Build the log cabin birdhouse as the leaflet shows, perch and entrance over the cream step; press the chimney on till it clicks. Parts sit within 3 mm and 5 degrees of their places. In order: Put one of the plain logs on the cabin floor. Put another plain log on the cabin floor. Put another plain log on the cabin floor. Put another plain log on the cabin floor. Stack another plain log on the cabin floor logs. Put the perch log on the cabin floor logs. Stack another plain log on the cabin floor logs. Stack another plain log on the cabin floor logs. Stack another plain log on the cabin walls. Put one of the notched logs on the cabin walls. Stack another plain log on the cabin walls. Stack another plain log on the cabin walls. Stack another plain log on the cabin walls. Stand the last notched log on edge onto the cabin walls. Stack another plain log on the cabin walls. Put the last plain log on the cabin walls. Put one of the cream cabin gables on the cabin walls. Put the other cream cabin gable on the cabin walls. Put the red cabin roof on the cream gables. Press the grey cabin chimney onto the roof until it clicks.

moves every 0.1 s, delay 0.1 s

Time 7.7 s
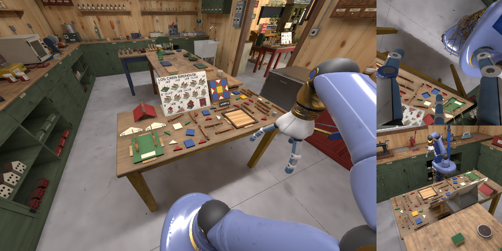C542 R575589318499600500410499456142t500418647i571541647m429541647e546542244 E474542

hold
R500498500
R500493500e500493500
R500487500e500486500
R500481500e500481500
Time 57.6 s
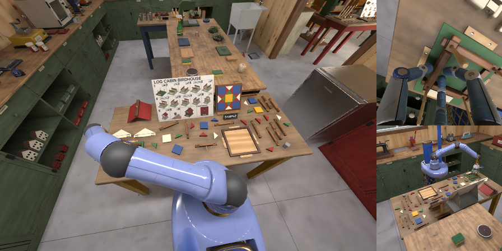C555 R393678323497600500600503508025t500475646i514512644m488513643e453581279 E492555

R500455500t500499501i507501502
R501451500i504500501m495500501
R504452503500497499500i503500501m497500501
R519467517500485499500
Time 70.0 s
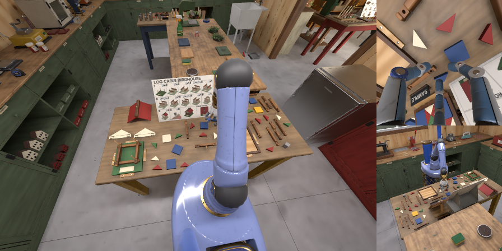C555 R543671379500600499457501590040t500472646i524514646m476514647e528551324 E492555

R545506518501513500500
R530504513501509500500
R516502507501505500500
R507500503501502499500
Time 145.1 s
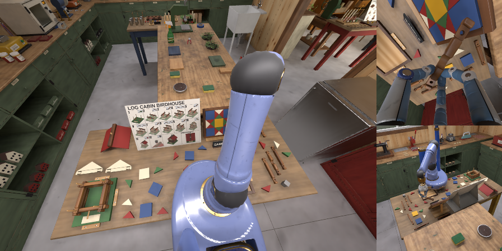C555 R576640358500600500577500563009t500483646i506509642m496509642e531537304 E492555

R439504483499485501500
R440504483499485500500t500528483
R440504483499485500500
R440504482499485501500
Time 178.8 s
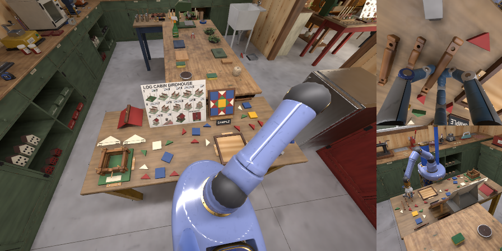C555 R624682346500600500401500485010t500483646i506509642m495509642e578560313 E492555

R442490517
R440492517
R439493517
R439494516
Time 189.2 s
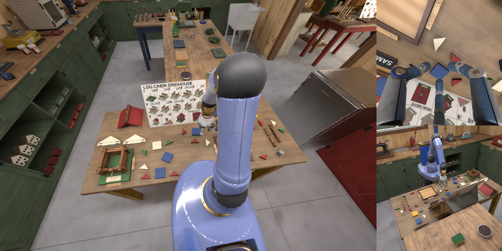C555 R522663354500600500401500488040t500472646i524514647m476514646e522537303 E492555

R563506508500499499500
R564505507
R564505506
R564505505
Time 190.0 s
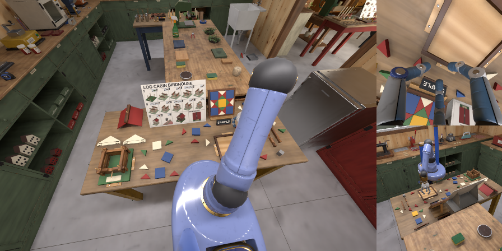C555 R581668360500600499401500487040t500472646i524514647m476514646e547545315 E492555

R563505504e533520509
R564505504e535522508
R563505504e535525507
R563505504e535529506
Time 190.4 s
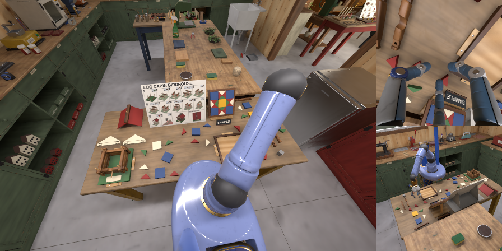C555 R609671362500600499401500487040t500472646i524514647m476514646e561554319 E492555

R563505504e536532504
R561505504501499500500e535535503
R557505504e534539502
R545504504
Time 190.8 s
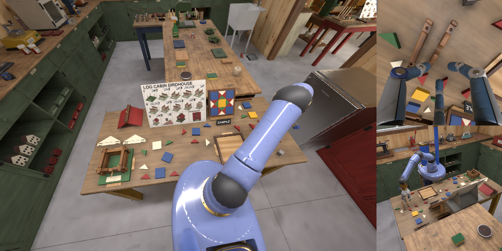C555 R636673364499600499401499486040t500472646i524514647m476514646e577569321 E492555

R528502503
R514500502
R505500501
R502500501
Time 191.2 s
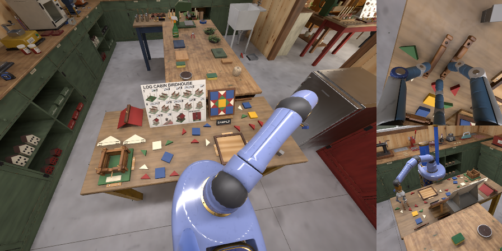C555 R647674365499600500401499486040t500472646i524514647m476514646e586580321 E492555

hold
hold
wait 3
R500511501500501500500
R501522501
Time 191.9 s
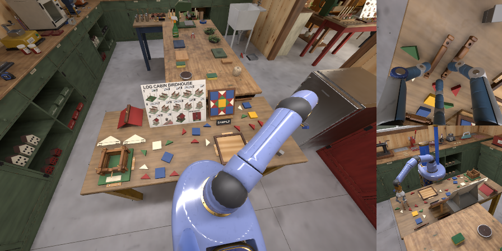C555 R647674365500600500401500486040t500472646i524514647m476514646e586580321 E492555

R501525501
R501521501500501499500
R500518500
R499515500500500500500
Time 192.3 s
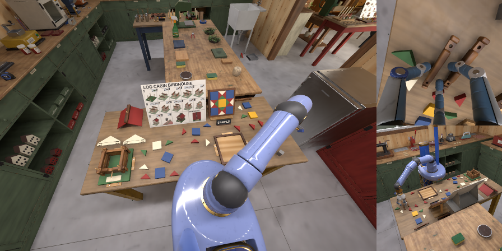C555 R648684365500600500401500488040t500472646i524514647m476514646e588586323 E492555

R500509500
hold
hold
hold
Rt500505500i495497500m504497500
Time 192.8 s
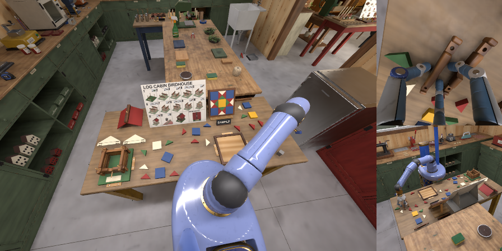C555 R648688365500600500401500487040t500472646i524514647m476514646e589589323 E492555

Rt500511500i490494500m509494500
Rt500511500i490494500m510494500
Rt500503499i495497498m505497498
Rt500512493i484490490m516490490
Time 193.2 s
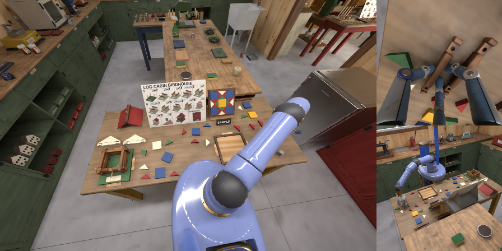C555 R648688365500600500401500487024t500480647i517510647m483510647e589589323 E492555

Rt500524486i473483480m527483480
Rt500530482i471481476m529481476
Rt500528483m523482479
R497492500t500529482i477482478m523482478
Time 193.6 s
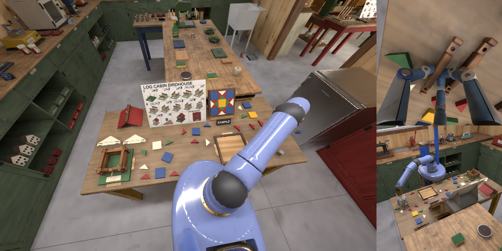C555 R648688365500600500401500487009t500482645i505508641m495508641e589589323 E492555

R492477500
R477472500
R456479499
R442487499
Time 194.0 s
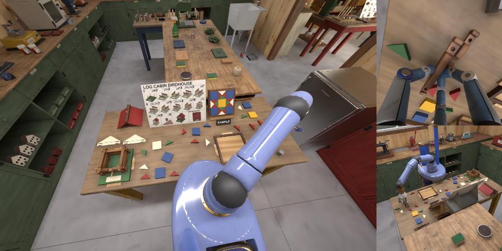C555 R640680365500600500401500488009t500482645i505508641m495508641e585580323 E492555

R437491498m523482479e462461501
R437493498e462467501
R437493498e463470498
R436493498e464473496
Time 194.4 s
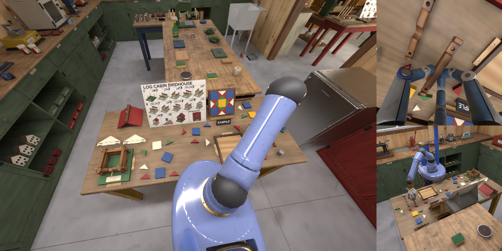C555 R613676364501600501401501488009t500482645i505508642m495508641e569562322 E492555

R437493498e465477495
R437494499e465480495
R436494498
R436493498
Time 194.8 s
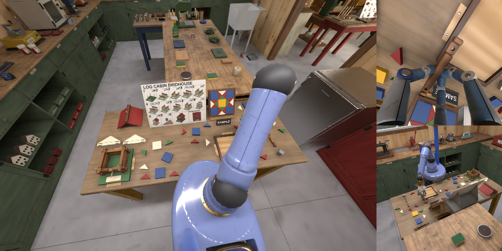C555 R586673363501600500401501488009t500482645i505508642m495508641e553551320 E492555

R437493498500498501500
R437494498500496501500
R437494498499495501500
R436493498499492501500
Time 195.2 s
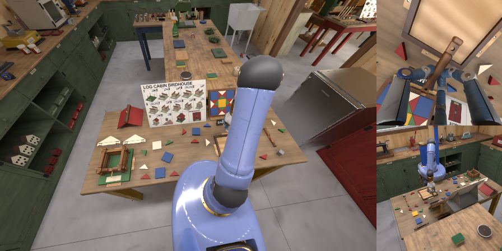C555 R558670362501600501401501484009t500482645i505508642m495508641e539544316 E492555

R437493497499488500500e470492490
R437494496500486500500e471494489
R436494494500484501500e475495488
R437493492500483501500
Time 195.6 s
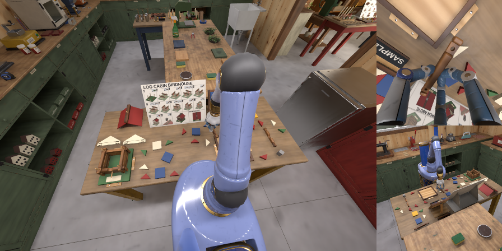C555 R531667361501600501406501466009t500482645i505508642m495508641e526541311 E492555

R438493491500483500500
R438494489500484500500
R438493487500484500500
R439493485500483501500
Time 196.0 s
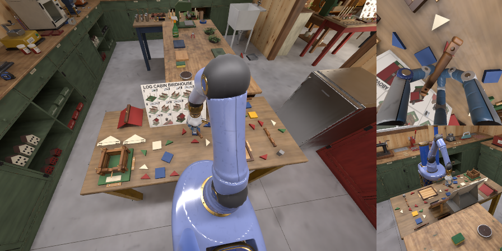C555 R504664356502600501417502444009t500482645i505508642m495508641e516539306 E492555

R439493484499483501500
R439493483499484500500
R439494482500483500500
R440494482500483501500e477504493
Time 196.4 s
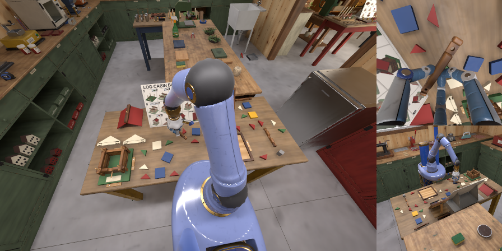C555 R477661349502600501434502425009t500482645i505508642m495508641e508539302 E492555

R440493481500484501500
R439493481500484501500
R439494481500484501500
R440494482501483501500
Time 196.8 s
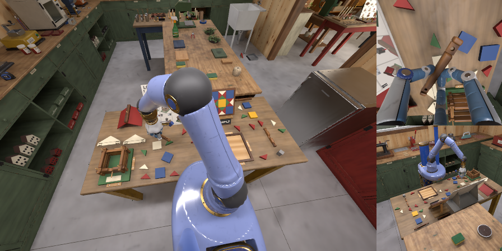C555 R451659341501600501455502411009t500482645i505508642m495508641e497542300 E492555

R440493482501483501500
R441493482500484500500
R441495481500484500500
R440497481500484501500
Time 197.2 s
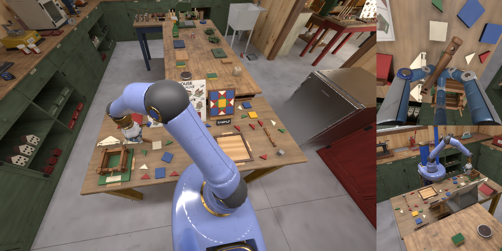C555 R425656333502600502478502402009t500482645i505508642m495508641e486549299 E492555

R440498481500484501500e467528496
R443501482501484501500
R447504484501485501500
R459504488500489501500
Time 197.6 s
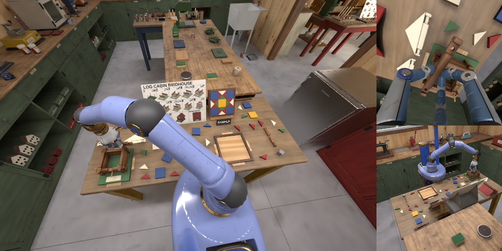C555 R399656325501600503503502400009t500482645i505508642m495508641e472561298 E492555

R475503493500493502500
R488501497
R495500499500499501500
hold
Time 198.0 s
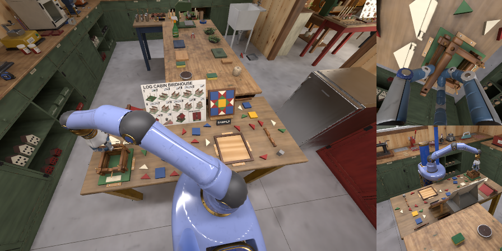C555 R389657322500600502512502401009t500482645i505508642m495508641e464571298 E492555

R499500500
hold
hold
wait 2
R500504502
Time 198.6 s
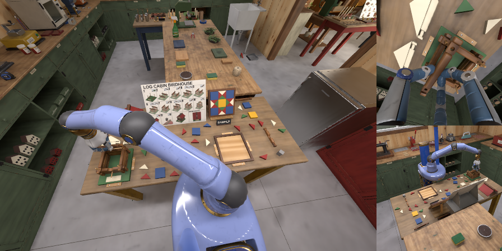C555 R389657322500600502512502401009t500482645i505508642m495508641e464572297 E492555

R499508504
R499510505
R499509504
R500508502
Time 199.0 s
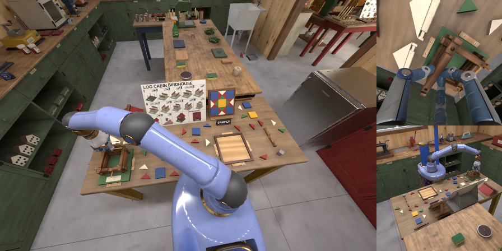C555 R388660323500600502512502401009t500482645i505508642m495508641e463574298 E492555

R500508501
R500508501
R500507500
R500504500
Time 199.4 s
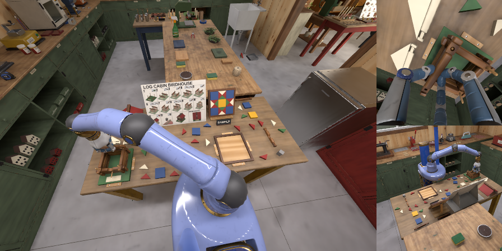C555 R388664324500600502512502401009t500482645i505508642m495508641e462576299 E492555

hold
hold
R501506500
R501512500
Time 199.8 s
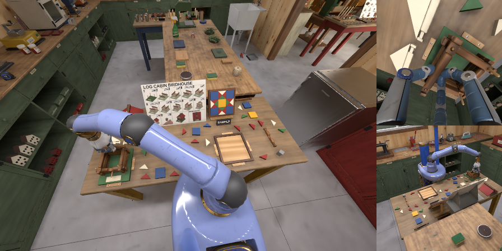C555 R388665324500600502512502401009t500482645i505508642m495508641e462576299 E492555

R500512500
R500508500
R500504500
hold
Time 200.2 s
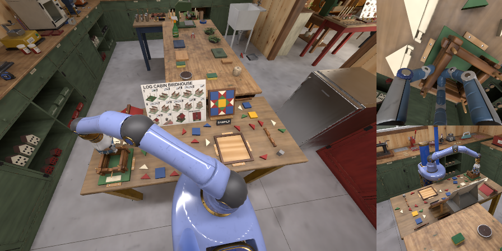C555 R388669324500600502512502401009t500482645i505508642m495508641e461578300 E492555

hold
Rt500515493i487490491m512490491
Rt500499500i499500500m501500500
R501501499i501500500m499500500
Rt500499500i501501500m499501500
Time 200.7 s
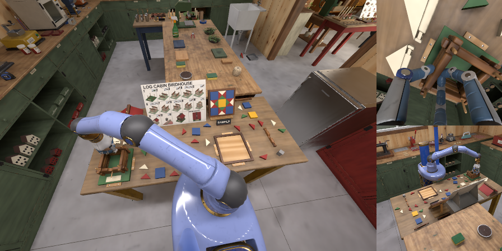C555 R388669324500600502512502401012t500480646i506509642m494509642e461578300 E492555

Rt500499499i501501499m499501499
R500500500t500498500i502501500m499501500
Rt500492500i510504502m490504502
R500499500t500492501i513504504m487504504
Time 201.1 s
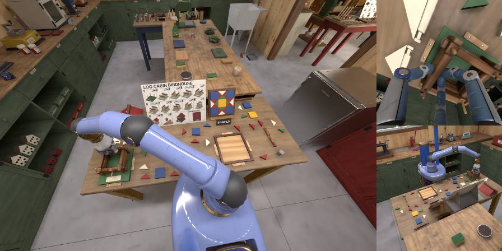C555 R388670324500600502512502401017t500478645i509510642m492510642e461578300 E492555

Rt500495501i512503503m487503504
Rt500499501i508502502m491502503
Rm495501501
Ri503501501
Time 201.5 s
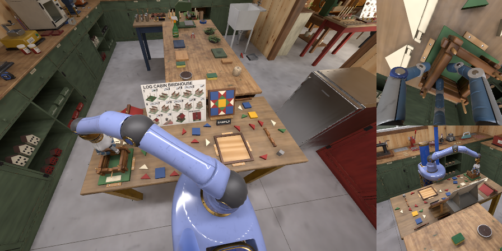C555 R388670324500600502512502401037t500471647i521514646m479514646e461578300 E492555

R500499499m498500500
hold
R501499499i501500500
R501499499
